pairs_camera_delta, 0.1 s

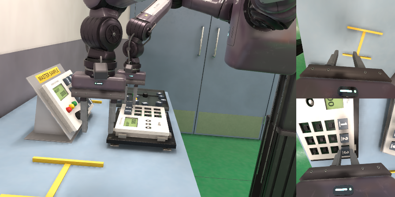R -75 8 1026, -9 96 27, -100 -8 -3, 25. L -114 64 573, -9 96 27, -99 -6 -12, 46. Base. Camera 378, 9 -96 -27

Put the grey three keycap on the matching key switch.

R: position x=+0 y=+5 z=+1 grip=-25 | L: position x=+0 y=+0 z=+0 | base forward=+0 left=+0 turn_left=+0.0
